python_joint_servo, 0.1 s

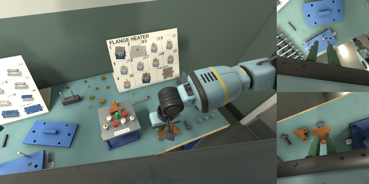R joints 101 34 -117 119 73 -67 -98, 348 -139 72, 1 0 -100, -12 99 0, 17. L joints 128 83 -112 125 94 -90 10, 339 398 251, 0 0 -100, -53 -85 0, 25. Torso joints 494. Base. Head -7 50. Camera 120 -9 614, 63 -8 -77, -12 -99 0
right.servo_j([1.756, 0.595, -2.043, 2.083, 1.266, -1.166, -1.703])
right.gripper.move(0.017)
left.servo_j([2.229, 1.455, -1.949, 2.187, 1.639, -1.579, 0.166])
left.gripper.move(0.025)
torso.move(0.494)
base.move(0.000, 0.000, 0.000)
head.move(-0.121, 0.879)

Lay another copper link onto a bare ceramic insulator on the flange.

right.servo_j([1.829, 0.603, -1.978, 2.123, 1.375, -1.231, -1.402])
right.gripper.move(0.000)
left.servo_j([2.233, 1.457, -1.947, 2.188, 1.640, -1.582, 0.167])
torso.move(0.493)
